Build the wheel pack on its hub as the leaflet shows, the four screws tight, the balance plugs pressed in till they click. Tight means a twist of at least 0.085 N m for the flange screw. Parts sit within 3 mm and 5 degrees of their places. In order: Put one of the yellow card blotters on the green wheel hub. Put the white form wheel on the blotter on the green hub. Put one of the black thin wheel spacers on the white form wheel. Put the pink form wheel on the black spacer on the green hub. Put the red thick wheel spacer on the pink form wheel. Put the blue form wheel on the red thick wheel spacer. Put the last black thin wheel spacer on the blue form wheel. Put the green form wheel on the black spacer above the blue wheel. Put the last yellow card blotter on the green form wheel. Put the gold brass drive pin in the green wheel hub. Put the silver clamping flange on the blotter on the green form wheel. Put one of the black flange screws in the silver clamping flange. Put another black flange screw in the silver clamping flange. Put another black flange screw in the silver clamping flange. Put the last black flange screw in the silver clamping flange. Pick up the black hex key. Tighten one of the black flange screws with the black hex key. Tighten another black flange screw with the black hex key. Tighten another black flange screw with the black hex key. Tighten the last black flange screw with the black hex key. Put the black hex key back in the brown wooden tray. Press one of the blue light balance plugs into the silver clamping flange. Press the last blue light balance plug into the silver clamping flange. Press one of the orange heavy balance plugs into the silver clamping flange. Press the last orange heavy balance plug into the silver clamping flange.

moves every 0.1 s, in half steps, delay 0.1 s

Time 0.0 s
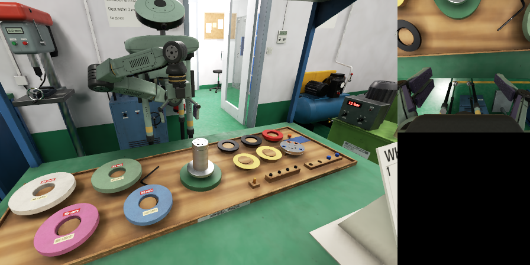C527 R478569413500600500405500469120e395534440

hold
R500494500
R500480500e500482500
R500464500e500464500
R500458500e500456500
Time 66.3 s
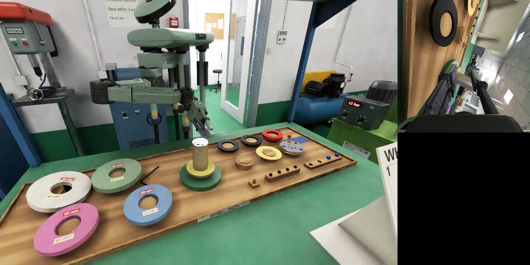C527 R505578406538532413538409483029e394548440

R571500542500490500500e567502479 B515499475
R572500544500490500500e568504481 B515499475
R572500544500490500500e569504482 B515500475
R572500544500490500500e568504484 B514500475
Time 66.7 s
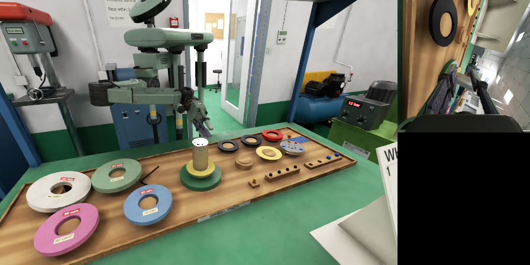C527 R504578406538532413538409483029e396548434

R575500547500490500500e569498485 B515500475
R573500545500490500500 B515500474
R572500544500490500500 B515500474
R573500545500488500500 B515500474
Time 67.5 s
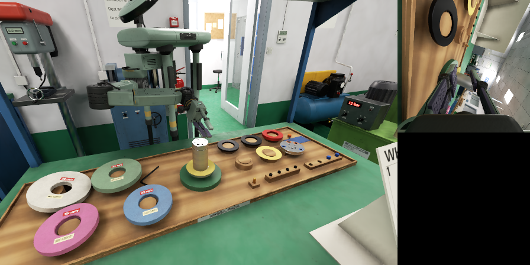C527 R505578406538532413538409483029e398549427

R571500542500490500500 B515500475
R568500542500490500500e561502500 B514500476
R569500543500488500500e561498503 B514500476
R567500540500490500500e562498505 B513500477
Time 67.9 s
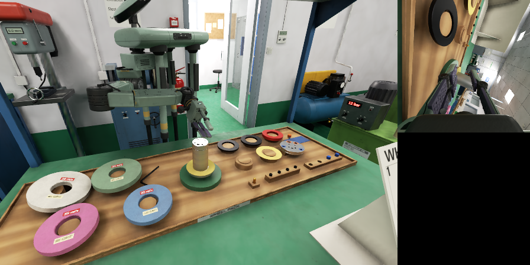C527 R504578406537532413538409483029e399550426

R562500539500490500500e561502506 B513500477
R564500540500490500500e558504506 B513500477
R561500537500490500500e556504507 B513499478
R560500536499492498500e549502505 B512499480
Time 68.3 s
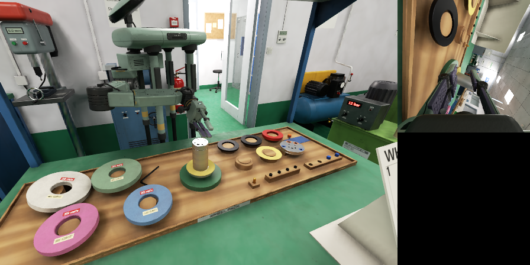C527 R504578406537532413538409483029e398550425

R558500537499492498500e551504507 B512500480
R557500535500492500500e549502508 B512500480
R553500531500492500500e543500507 B511500481
R550500531500492500500e541502507 B510500482
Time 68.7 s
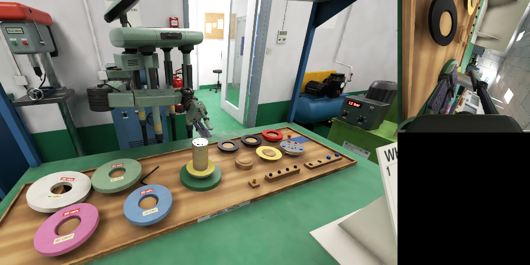C527 R504578406537532413538409483029e398551426

R550500531500492500500e542500509 B510500483
R548502528500492500500 B509500484
R543500526500494500500 B509500485
R539498524500494500500 B508500486
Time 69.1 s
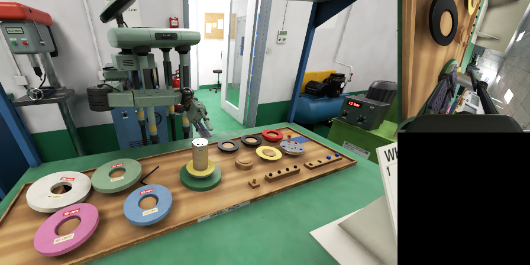C527 R504578406538532413538409483029e398551427

R535500522500494500500 B508500487
R534500521500494500500 B507500487
R531500518500496500500 B507500489
R531498518500496500500 B506500490
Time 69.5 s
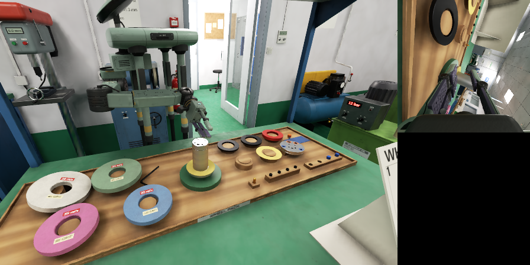C527 R504578406537532413538409483029e397552428

R526498515500496500500e518494506 B505500491
R522500513500496500500 B504500492
R519500513 B504500493
R516500510500498500500 B503500494
